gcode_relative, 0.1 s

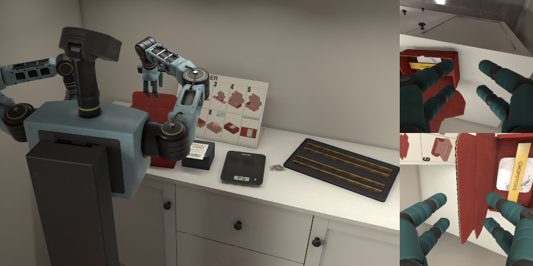R 618 -12 294, 36 1 -93, -93 -2 -36, 46, tips 18 -31 131, 19 31 131, -19 31 131, -19 -31 131. L 392 192 264, 14 -17 -98, 3 99 -17, 28, tips 19 22 131, 19 -22 131, -19 -23 131, -19 22 131. Base. Camera -941 -511 1056, 84 16 -51, 20 -98 1

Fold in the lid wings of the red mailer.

T1 G91 G1 X2.2 Y0.3 Z-9.0 A0.0 B0.0 C0.0 S46.1
T2 G91 G1 X0.3 Y0.5 Z-0.2 A0.0 B0.0 C0.0 S27.8
